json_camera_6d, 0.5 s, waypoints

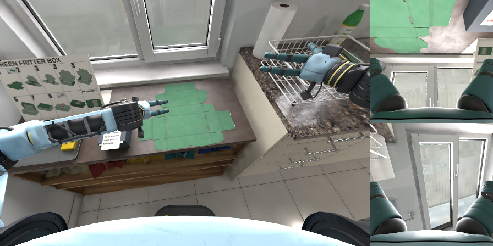R 301 -206 450, -45 -61 65, -89 32 -32, 112, tips 19 -94 113, 19 94 113, -19 94 113, -19 -94 113. L -169 -59 601, -9 -19 98, -99 11 -7, 112, tips 19 94 113, 19 -95 113, -19 -95 113, -19 95 113. Base. Head 0 56. Camera 1398, 0 -56 -83
{"right": {"position": [0.301, -0.206, 0.450], "rotation": [0.012, 0.729, 0.685, -0.893, 0.316, -0.321], "gripper": 0.112, "thumb": [0.019, -0.094, 0.113], "index": [0.019, 0.094, 0.113], "middle": [-0.019, 0.094, 0.113], "ring": [-0.019, -0.094, 0.113]}, "left": {"position": [-0.169, -0.059, 0.601], "rotation": [0.095, 0.976, 0.195, -0.991, 0.111, -0.074], "gripper": 0.112, "thumb": [0.019, 0.094, 0.113], "index": [0.019, -0.095, 0.113], "middle": [-0.019, -0.095, 0.113], "ring": [-0.019, 0.095, 0.113]}, "base": [0.000, 0.000, 0.000], "head": [0.000, 0.979]}

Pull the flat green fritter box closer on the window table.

{"right": {"position": [0.261, -0.148, 0.523], "rotation": [-0.026, 0.894, 0.447, -0.993, 0.030, -0.118], "gripper": 0.112, "thumb": [0.019, -0.094, 0.113], "index": [0.019, 0.094, 0.113], "middle": [-0.019, 0.094, 0.113], "ring": [-0.019, -0.094, 0.113]}, "left": {"position": [-0.170, -0.059, 0.602], "rotation": [0.094, 0.975, 0.201, -0.992, 0.109, -0.065], "gripper": 0.112, "thumb": [0.019, 0.094, 0.113], "index": [0.019, -0.094, 0.113], "middle": [-0.019, -0.094, 0.113], "ring": [-0.019, 0.094, 0.113]}, "base": [0.000, -0.001, 0.000], "head": [-0.005, 0.978]}
